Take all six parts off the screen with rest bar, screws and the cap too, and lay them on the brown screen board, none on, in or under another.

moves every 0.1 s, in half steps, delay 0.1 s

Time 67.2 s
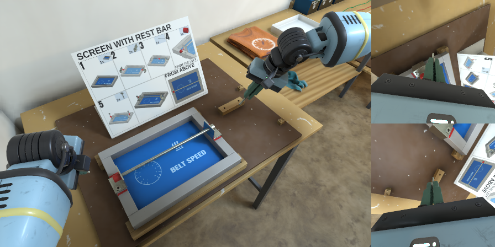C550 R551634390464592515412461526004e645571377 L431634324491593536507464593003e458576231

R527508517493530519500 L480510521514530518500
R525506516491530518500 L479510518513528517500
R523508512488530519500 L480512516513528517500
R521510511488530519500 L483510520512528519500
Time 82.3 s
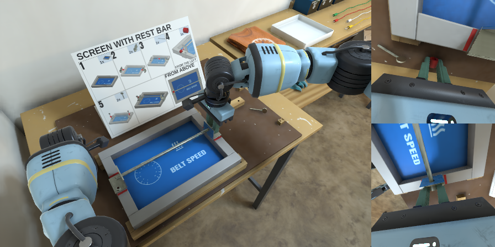C550 R520646366500600500447500585019e596583360 L428664326500600500553500416019e468591264

hold
hold
L500512500500500500514
L500512500500500500509
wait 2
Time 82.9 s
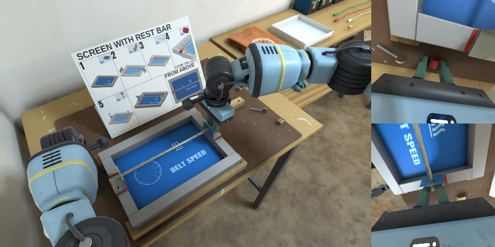C550 R520646366500600500447500585019e596583360 L428664326500600500554500416028e468591264

hold
hold
hold
hold
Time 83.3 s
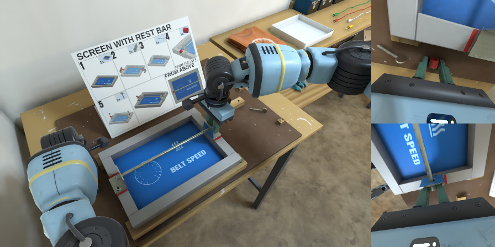C550 R520646366500600500447500585019e596583360 L428664326500600500554500416028e468591264

L498496499
L498484499
L500472500500498500500
L502468501500496500500
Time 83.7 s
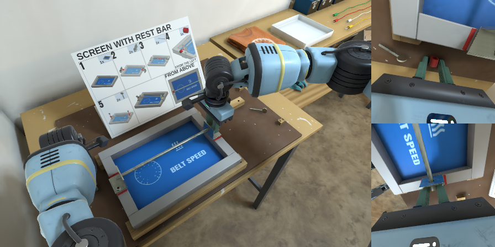C550 R520646366500600500447500585019e596583360 L428662326500600500554500416028e468590263

L502470501500494500500
L502472501500494500500
L502474501500494500500
L501474498500492500500
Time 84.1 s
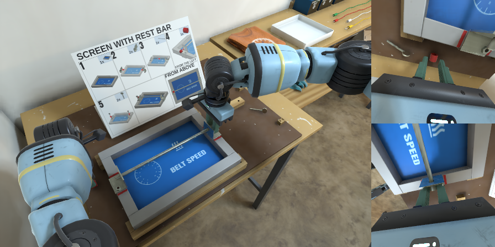C550 R520646366500600500447500585019e596583360 L428655327500600500557500418028e467587261

L502474497500486500500
L504472498500482500500
L508474498500478500500
L511474497500474500500
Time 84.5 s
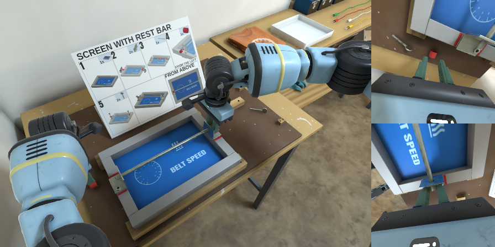C550 R520646366500600500447500585019e596583360 L429650326500600500566500425028e465583259

L512474496498470499500
L512476496498466499500e497478489
L514478497500464500500
L517478496500464500500
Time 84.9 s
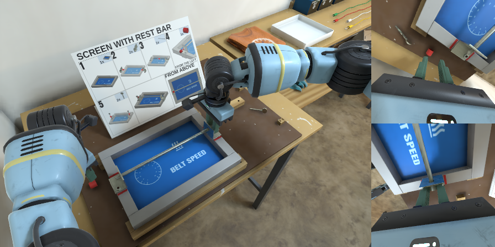C550 R520646366500600500447500585019e596583360 L431644325500600500582500442028e464580257

L519482496500464500500
L519482496500464500500
L519486496500466500500
L518490497500466500500
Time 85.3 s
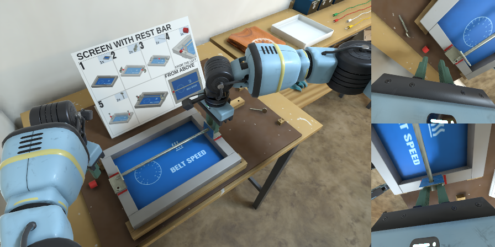C550 R520646366500600500447500585019e596583360 L435640325500600500594500466028e463577254

L518496497501468498500
L517496496501470498500
R504500500 L517496496500470500500
R506500502 L518496497500470500500
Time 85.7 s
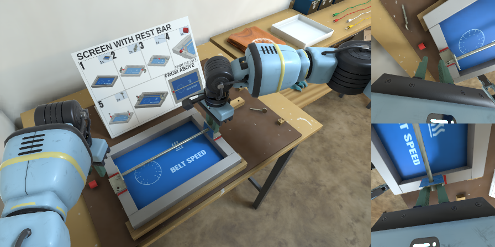C550 R520646366500600500447500585019e596583360 L439639324500600500599500489028e462576251

R508500505 L520498498498470499500
R507500507 L520498498498470499500
R507498507 L522500499500470500500
R507498504 L523498500500470500500
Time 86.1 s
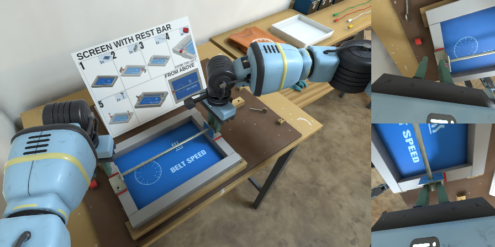C550 R521646367500600500447500585019e598583361 L443638324500600500599500512028e462575250

R507498504 L525498502500470500500
R507498504 L525496502500470500500
R507498507 L525498502500470500500
R507498507 L528498501500470500500
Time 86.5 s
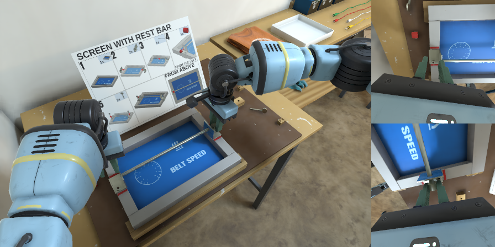C550 R523646368500600500447500585019e599583362 L449638324500600500594500534028e461574248

R508498505 L528498501500470500500
R508498503 L524498499500472500500e500490500
L514500500500482500500
hold
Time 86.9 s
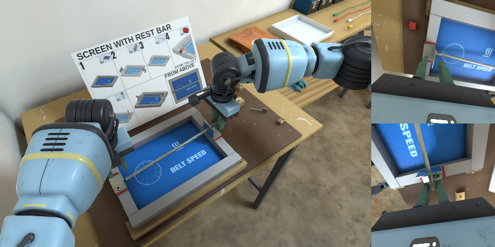C550 R524645369500600501447500585019e601582363 L454637324500600500585500553028e461573248

L502502501
hold
R502504501 L502498501501498498500
R507504504 L509494508502488497500
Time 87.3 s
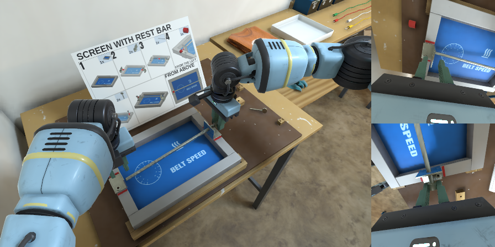C550 R524645369500600500447500585019e601582363 L455638324500600500584500554028e461573248

R512504507 L518492513500478496500
R517504511 L526492519502472494500
R519506512 L528492520503470495500
R520506513 L529492518503470495500
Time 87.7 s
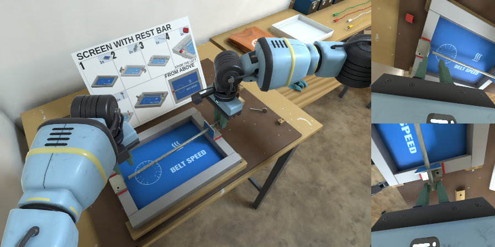C550 R527645370499600500447500585019e603582364 L459636327504600502573496568028e462573249

R524506515 L529492518503470492500
R527506517 L529494518503472492500
R529508518 L527496517500472493500
R532508517 L525496516500470493500
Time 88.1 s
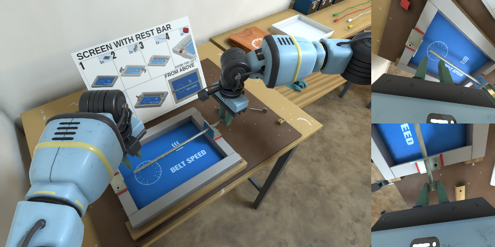C550 R531645373499600500447500585019e607582367 L465635331508600505557492582028e462573251

R530506516 L522496514502472494500
R520504510 L515498510500484496500
hold
R502504501
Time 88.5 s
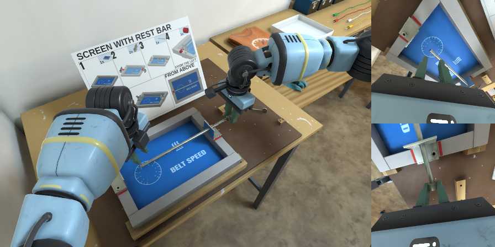C550 R536646376499600500447500585019e612582369 L469634333511599506542490590028e463573253

hold
hold
hold
R512504507 L512498507499488497500
R525504513 L523498517502476494500
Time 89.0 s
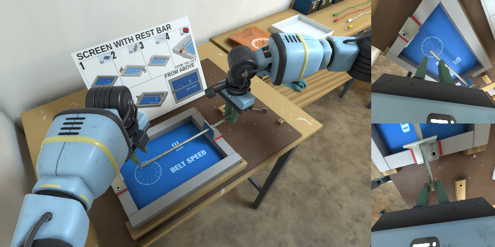C550 R536646376499600500447500585019e612582369 L468634333511599506543490590028e463573253

R532504517 L528498520501470491500
R530504519 L527500517498470492500
R532502520 L525502516498470492500
R532500520 L525504516500470493500e504496512
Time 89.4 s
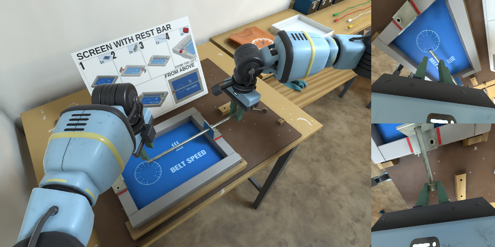C550 R541646379499600500447500585019e618582372 L474634337515599509523488597028e464573255

R531500522 L527502517498472492500
R529500521 L529502518499472490500
R526502519 L528504520499472490500
R526502519 L527506517498472492500
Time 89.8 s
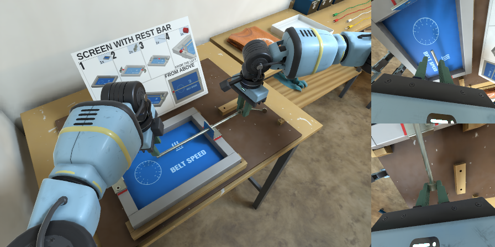C550 R547646383499600500447500585019e624582374 L479634340519598511501488599028e465573257

R529502518 L529506518496470491500
R530500519 L530508516497470489500
R529502518 L530508519497472489500
R527502517 L530508519496472491500
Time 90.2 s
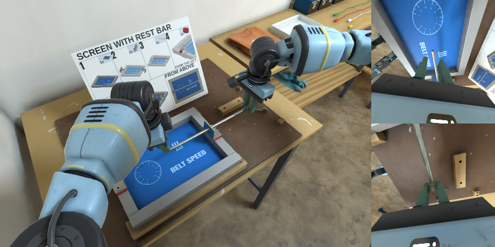C550 R553646387499600500447500585019e629582375 L486636344523596514478491597028e466574260

R527502517 L530508519496472491500
R525500516 L530510516495472490500
R522500514 L530512516495472490500
R515500510 L525510516496474491500
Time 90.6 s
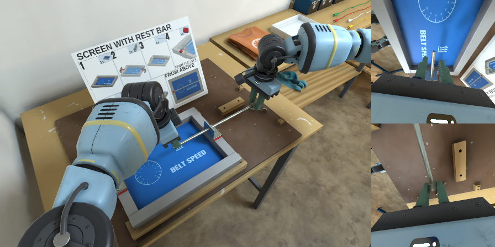C550 R559646391499600500447500585019e635582376 L492637348527595516458496591028e467575263

R508500505 L515506510497484493500
L504502505
hold
L500500500
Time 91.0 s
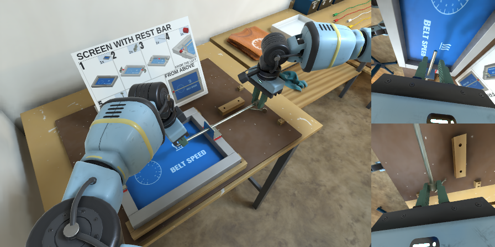C550 R561646392500600500447500585019e636582376 L496639351529594518447501585028e468576265

L500502500
L502510501
L502518501
L502522501
